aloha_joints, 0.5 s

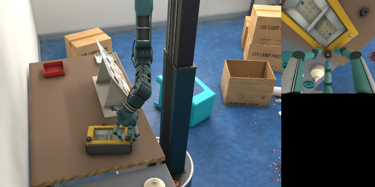R joints -75 15 77 -38 -78 -107, 247 378 99, -1 0 -100, -100 -10 0, 38, tips 0 -28 152, 23 13 152, -23 13 152. Torso joints 844. Base. Camera 448 1442 1117, -19 -79 -58, -97 24 0
[-1.312, 0.258, 1.342, -0.657, -1.367, -1.865, 0.26, 0.000, -0.028, 0.152, 0.023, 0.013, 0.152, -0.023, 0.013, 0.152, 0.844, 0.000, 0.000, 0.000]

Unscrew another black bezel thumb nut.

[-1.280, 0.538, 0.886, -0.523, -1.893, -0.879, 0.27, 0.000, -0.029, 0.152, 0.025, 0.014, 0.152, -0.024, 0.014, 0.152, 0.844, 0.000, 0.000, 0.000]
